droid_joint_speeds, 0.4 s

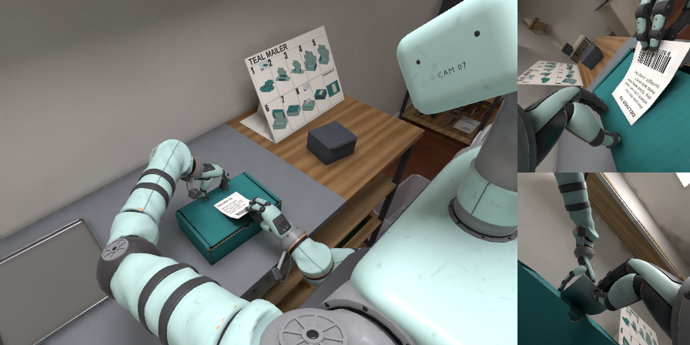R joints 1 6 -51 107 -83 -61 107, 412 -20 961, 92 -1 -39, 39 -3 92, 0, tips 14 34 103, 18 41 104, 4 41 104. L joints 72 27 -66 64 118 -65 -34, 539 -9 934, 4 -2 -100, -1 100 -2, 44, tips 11 -11 105, 17 -67 105, 4 -68 105. Torso joints 305. Base. Camera 23 332 1575, 52 -51 -68, -70 -71 0

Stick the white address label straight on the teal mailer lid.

[0.01, -0.01, 0.02, 0.03, 0.03, 0.02, -0.06, 1.00, 0.000, 0.000, 0.000, 0.000, 0.000, 0.000, 0.000, 0.000, 0.000, 0.00, 0.00, 0.00, 0.00, 0.00, 0.00, 0.00, 0.45, 0.000, 0.000, 0.000, 0.000, 0.000, 0.000, 0.000, 0.000, 0.000, 0.000, 0.000, 0.000, 0.000]
